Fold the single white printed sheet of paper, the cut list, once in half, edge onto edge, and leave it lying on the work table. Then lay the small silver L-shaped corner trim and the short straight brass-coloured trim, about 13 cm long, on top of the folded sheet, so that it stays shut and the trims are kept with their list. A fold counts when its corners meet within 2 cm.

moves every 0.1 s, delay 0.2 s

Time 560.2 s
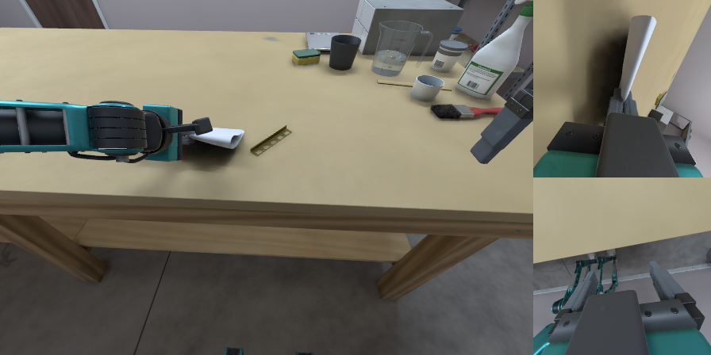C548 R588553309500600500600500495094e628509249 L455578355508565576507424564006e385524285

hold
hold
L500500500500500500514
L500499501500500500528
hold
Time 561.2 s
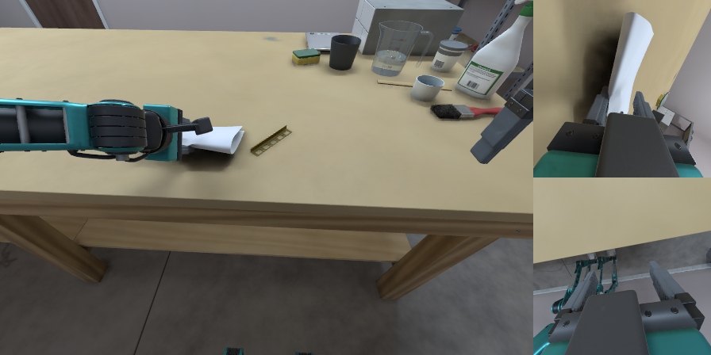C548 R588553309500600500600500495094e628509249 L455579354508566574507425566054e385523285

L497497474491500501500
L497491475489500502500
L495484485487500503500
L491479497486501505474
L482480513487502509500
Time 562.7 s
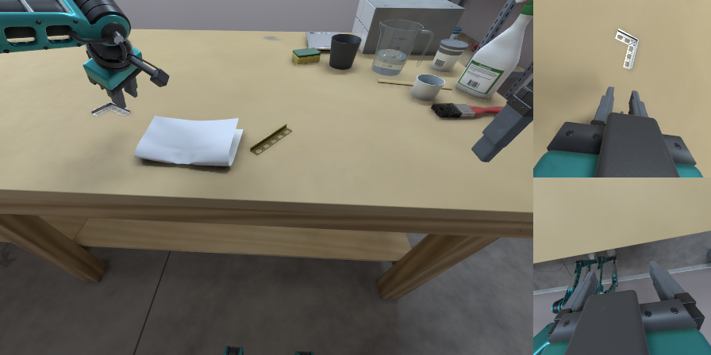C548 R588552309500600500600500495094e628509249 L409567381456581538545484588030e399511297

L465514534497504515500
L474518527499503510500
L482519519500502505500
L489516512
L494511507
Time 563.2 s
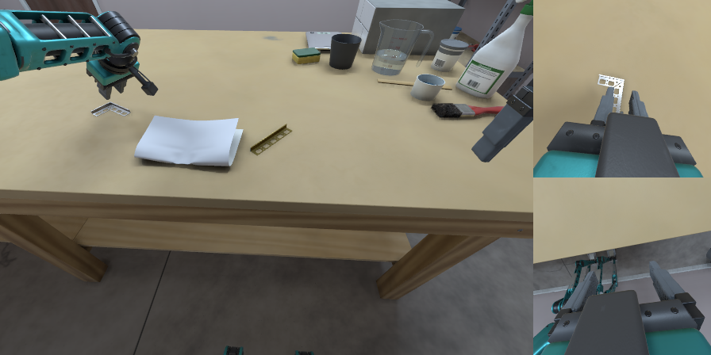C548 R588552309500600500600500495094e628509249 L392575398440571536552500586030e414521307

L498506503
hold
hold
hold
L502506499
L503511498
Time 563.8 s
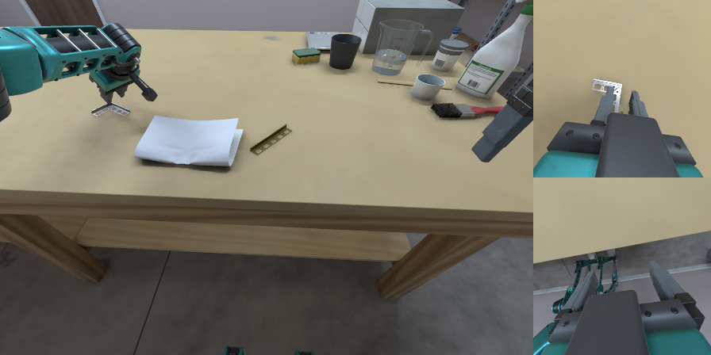C548 R588552309500600500600500495094e628509249 L390578400440571537552500585030e416524308

L503511498
L502509499
L501507499
L500504500
hold
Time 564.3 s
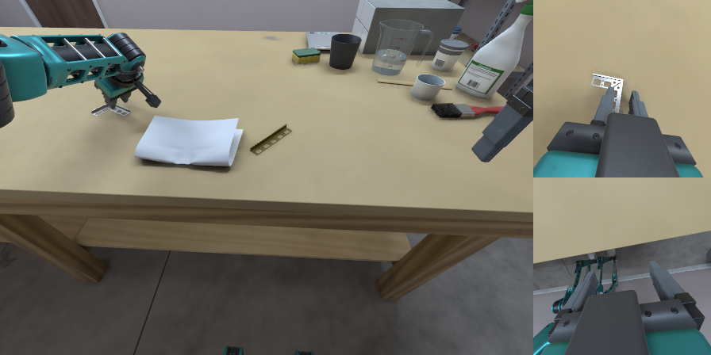C548 R588552309500600500600500495094e628509249 L392583399440571537552500585030e416526308

hold
L500500500500500500470
hold
L500501500
hold
hold
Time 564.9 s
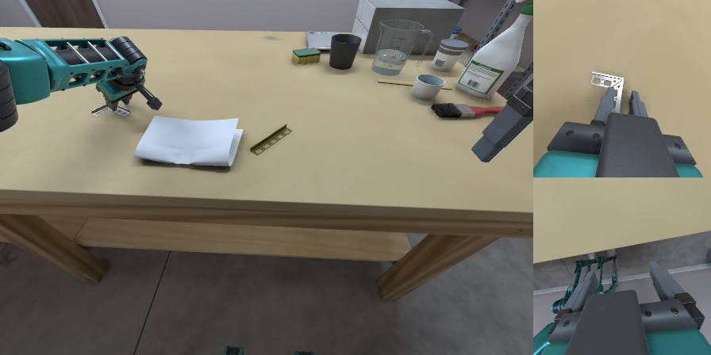C548 R588552309500600500600500495094e628509249 L392583399440571537552500585022e417526308

hold
hold
hold
L501493500
L502485499500499500500
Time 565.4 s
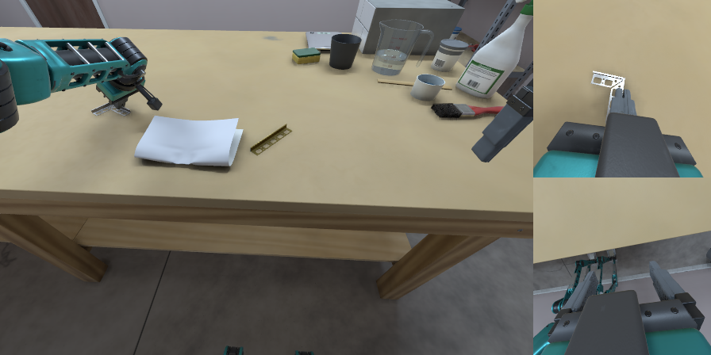C548 R588552309500600500600500495094e628509249 L392584399440571537552500585002e417526308

L508476494500497500500
L517470489500495500500
L528468482500491500500
L539471476499488500500
L548479471499486500500
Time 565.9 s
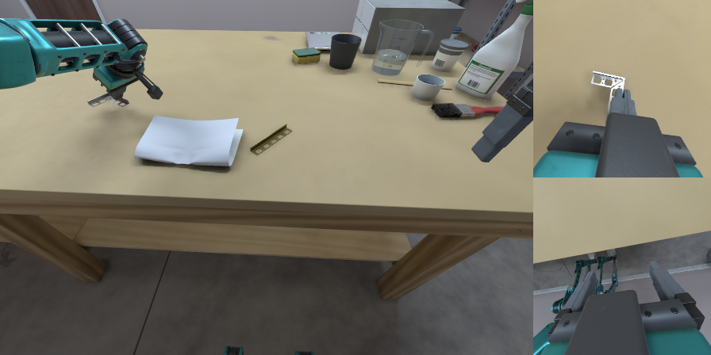C548 R588552309500600500600500495094e628509249 L397572396438571534547499588002e415517307

L553488468500484500500e522486506
L555495467500483500500
L554498467499483500500
L550504469499485500500
L544510472499487500500
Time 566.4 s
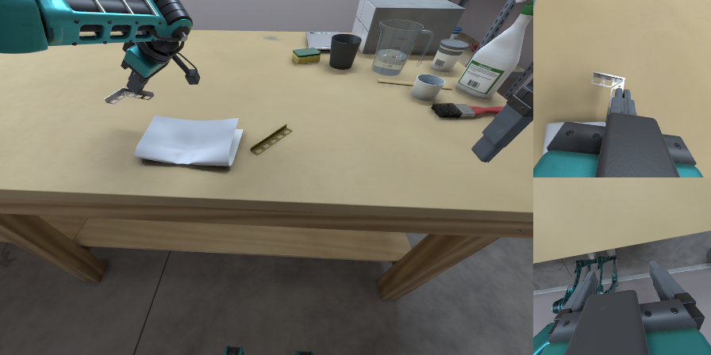C548 R588552309500600500600500495094e628509249 L425563379431571515521499598002e426511310

L532517480499490500500
L520522488500494500500
L509527494500497500500
L503528498
L501525500
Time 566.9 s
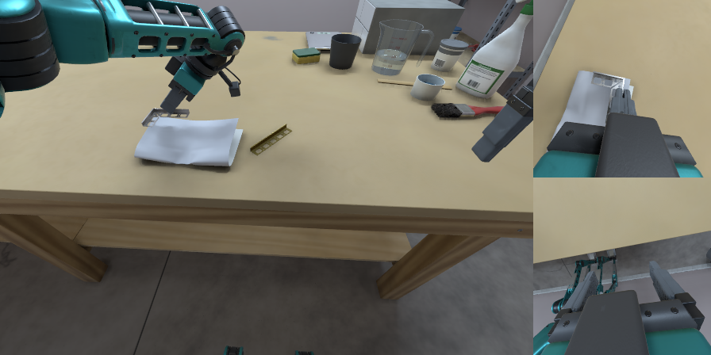C548 R588552309500600500600500495094e628509249 L442571368429570502503500600002e435517312

L500520500
L500513500
L500508500500500500516
hold
L500501500
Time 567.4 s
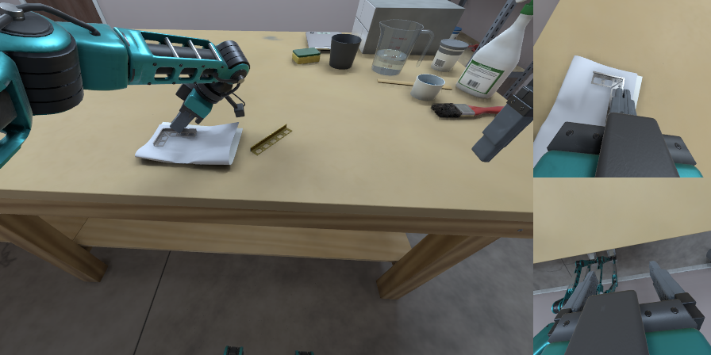C548 R588552309500600500600500495094e628509249 L443582368429570501502500600002e437522313

hold
hold
hold
hold
hold
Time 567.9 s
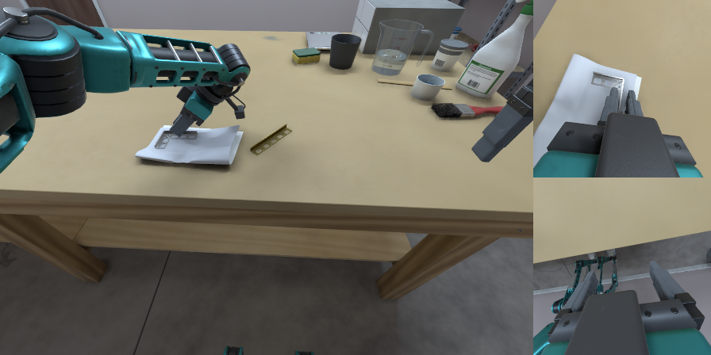C548 R588552309500600500600500495094e628509249 L443583368429570501502500600018e437522313

L500495500
L500489500500500499500
L503481500501499498500
L508475499501496497512
L518476497503492493500
L529481496505487488500e511487500
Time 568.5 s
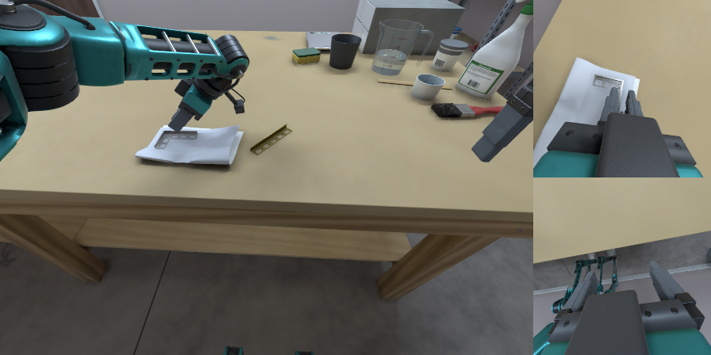C548 R588552309500600500600500495094e628509249 L444577368430572501501499600018e437518312

L538487495506483484500e514490500
L544492495508481482500e513495501
L547497495508480481500e509497499
L547499496508479480500
L547501496508479480500
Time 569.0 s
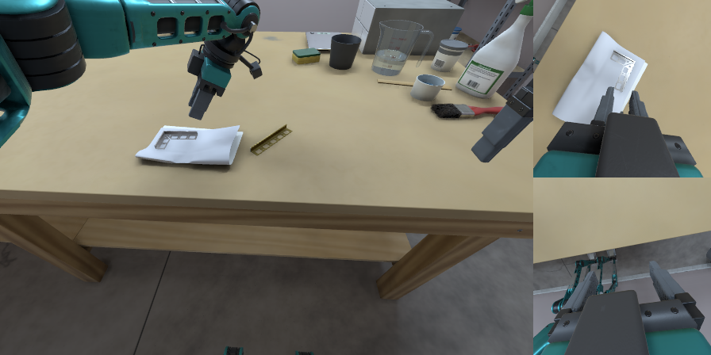C548 R588552309500600500600500495094e628509249 L463569365453588493470492595030e442514312

L547505496508480481500
L545509497507481482500
L542512497507483484500
L536517498505488488500
L529520498503492492500
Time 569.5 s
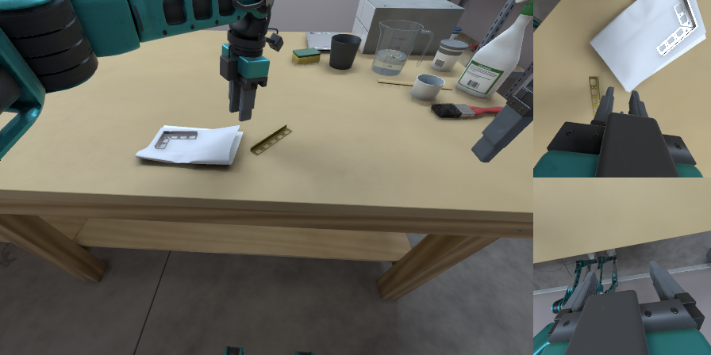C548 R588552309500600500600500495094e628509249 L489571363490599496435496576030e443516313

L521519499
L513515499
L506508499
hold
hold
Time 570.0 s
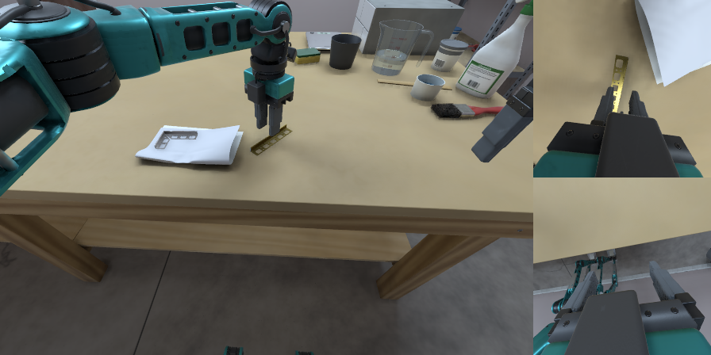C548 R588552309500600500600500495094e628509249 L501580362500600500427500568030e447521313

L501506502
L502511503
L502511502
L501508502
L500506501
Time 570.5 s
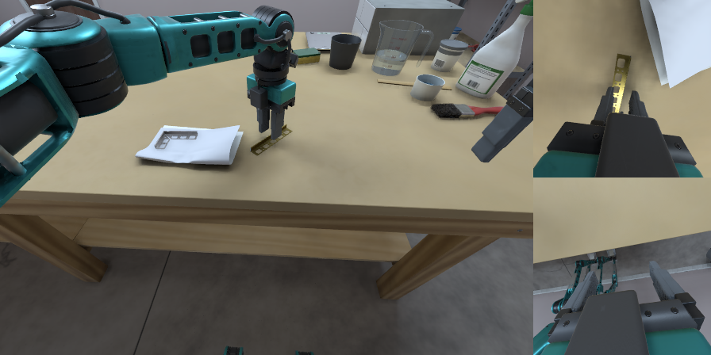C548 R588552309500600500600500495094e628509249 L502584363500600500427500569030e449523313

L500504500
L500502500
hold
L499500500500500500470
hold
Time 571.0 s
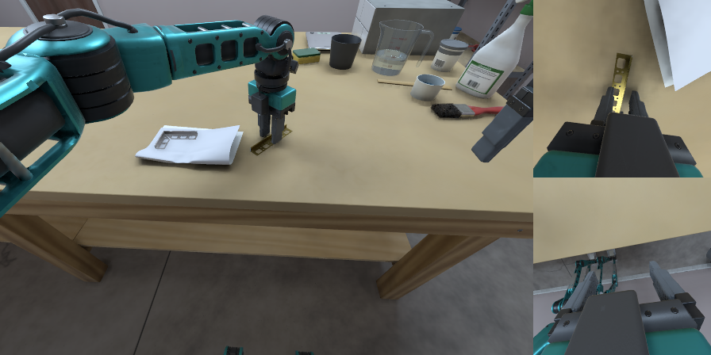C548 R588552309500600500600500495094e628509249 L502586363500600500427500569030e449524313

L500500500
hold
hold
hold
hold
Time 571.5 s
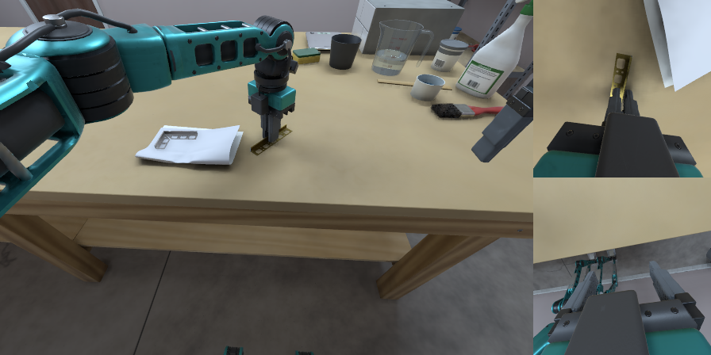C548 R588552309500600500600500495094e628509249 L502586363500600500427500569003e449524313

hold
L500494500
L498487500
L492476499500502500500
L485469498500506500500
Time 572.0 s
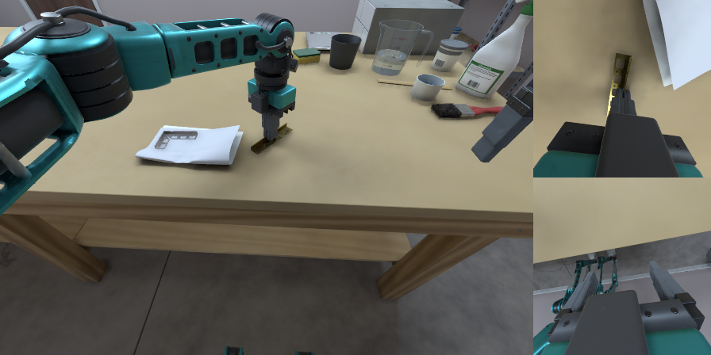C548 R588552309500600500600500495094e628509249 L501583363500600500427500569002e448523313

L472468496500511500500
L459472493500515500500
L448481491499519500500
L444490491499521500500
L447500492499520500500
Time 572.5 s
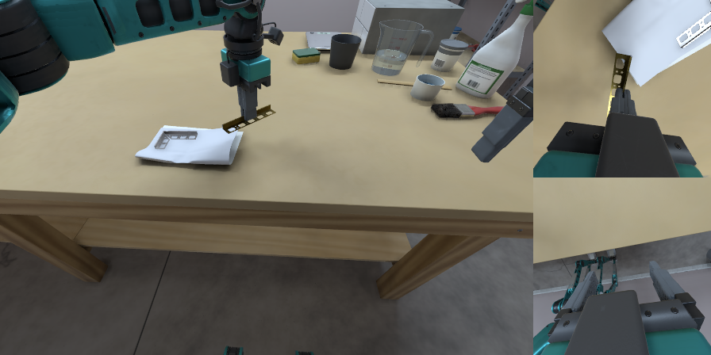C548 R588552309500600500600500495094e628509249 L483568360500600501445499584002e428515311

L454508492499517500500
L467517494500512500500
L481522497500507500500
L491526499
L497526500500501501500
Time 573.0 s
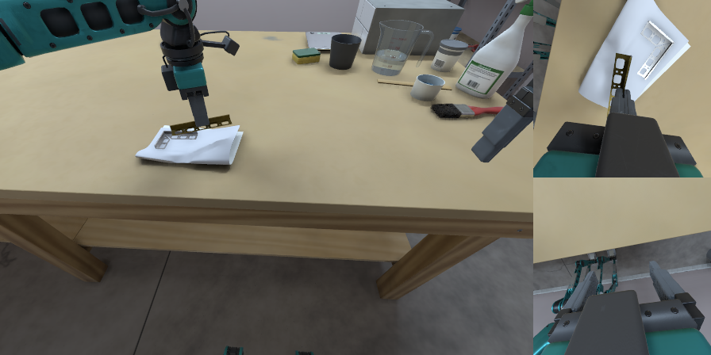C548 R588552309500600500600500495094e628509249 L462574357500600500470500595002e410518305

L500523500
L501517500
L500511500
L500506500500500499516
L500503500
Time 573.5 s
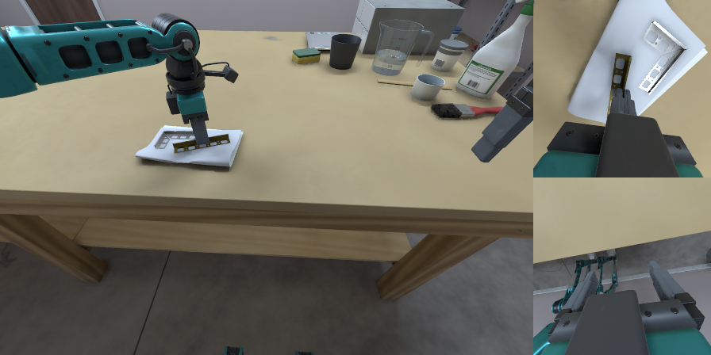C548 R588552309500600500600500495094e628509249 L461585357500600500471500596002e410523305

hold
hold
hold
hold
hold
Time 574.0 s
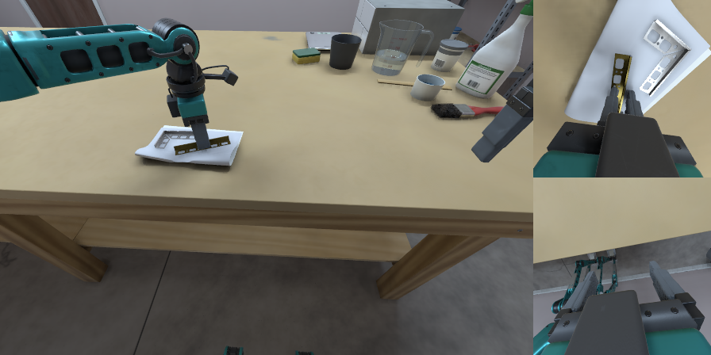C548 R588552309500600500600500495094e628509249 L461585357500600500471500596018e409523305

hold
L500495500
L500489500
L498480498
L495472495500500500540
L489465489500500500540
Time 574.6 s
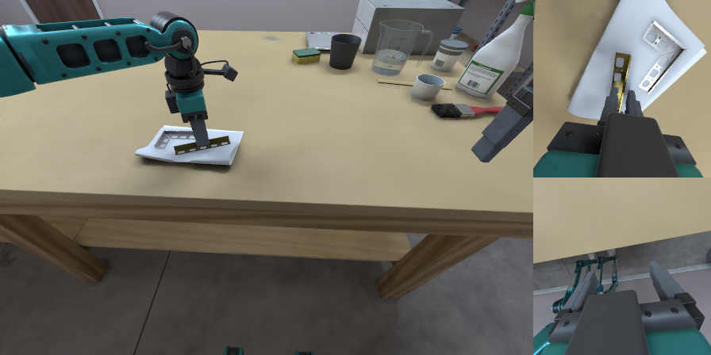C548 R588552309500600500600500495094e628509249 L461581357500600500471500596018e409521305

L484462483500500500540
L478462477500500500540e475482482
L474464474500500500540e473481478
L474466474499500500535e475486478
L476469476
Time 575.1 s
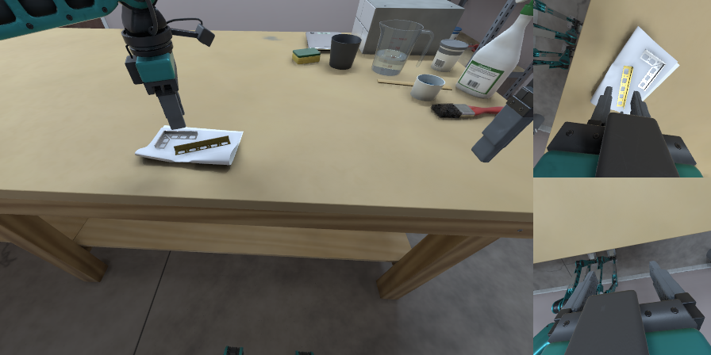C548 R588552309500600500600500495094e628509249 L451560346501600501471499596044e397512296

L482477482
L489485488
L495493494
L499498499500500501500
hold
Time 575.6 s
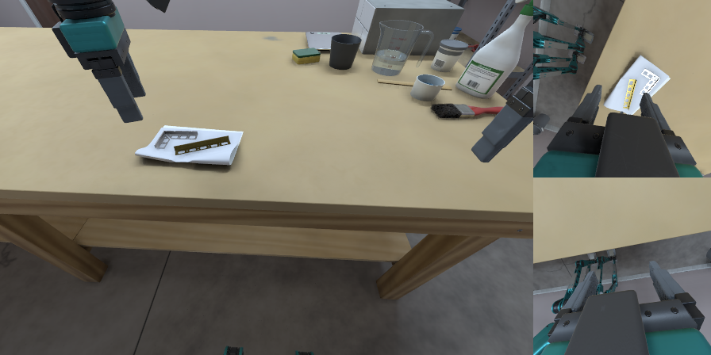C548 R588552309500600500600500495094e628509249 L443549338501600500471500596070e389509289

hold
hold
hold
hold
hold
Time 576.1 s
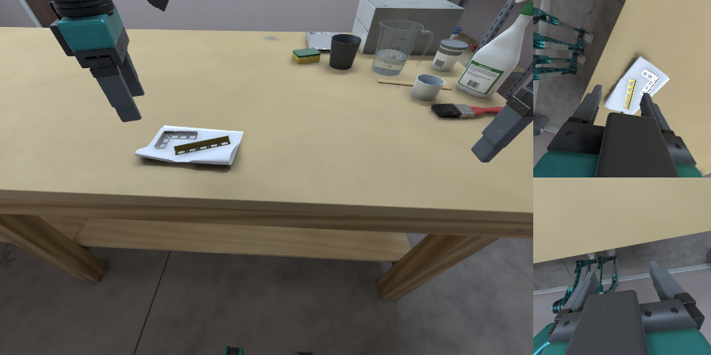C548 R588552309500600500600500495094e628509249 L443549338500600500471500596070e390509289

hold
hold
hold
hold
hold
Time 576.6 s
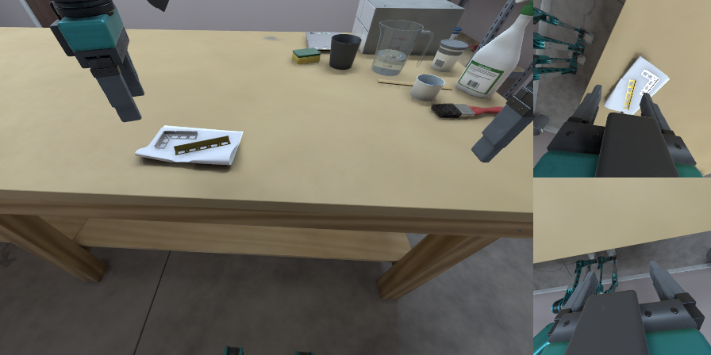C548 R588552309500600500600500495094e628509249 L443549338500600500471500596070e390509289

done
